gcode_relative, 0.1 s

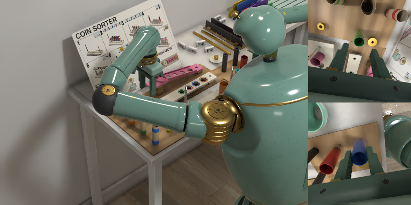R 376 -274 66, 0 0 -100, -100 0 0, 29. L 490 189 124, 0 0 -100, 100 0 0, 44. Base. Camera -605 1068 1241, 59 -49 -64, -64 -77 0

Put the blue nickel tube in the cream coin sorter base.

T1 G91 G1 X0.2 Y0.7 Z10.3 A0.0 B0.0 C0.0 S26.8
